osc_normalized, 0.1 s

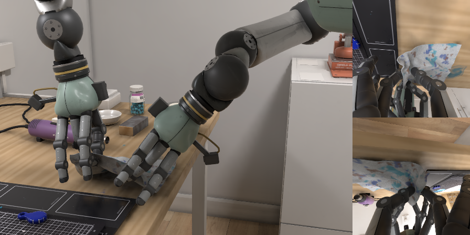R 277 355 40, 32 62 -72, -86 51 5, 0, tips 0 -1 140, 23 103 129, 0 13 148, -23 103 129. L 332 405 61, -15 -15 -98, 70 -71 0, 0, tips 0 8 146, 23 -77 145, 0 -7 148, -23 -78 145. Camera -371 639 366, 82 -48 -31, -50 -86 -1

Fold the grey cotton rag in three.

[-0.005, -0.001, -0.002, -0.008, -0.001, 0.006, 1.00, 0.000, 0.000, 0.000, 0.000, 0.000, 0.000, 0.000, 0.000, 0.000, 0.000, 0.000, 0.000, -0.007, 0.008, -0.011, 0.000, 0.000, 0.000, 1.00, 0.000, 0.000, 0.000, 0.000, 0.000, 0.000, 0.000, 0.000, 0.000, 0.000, 0.000, 0.000]
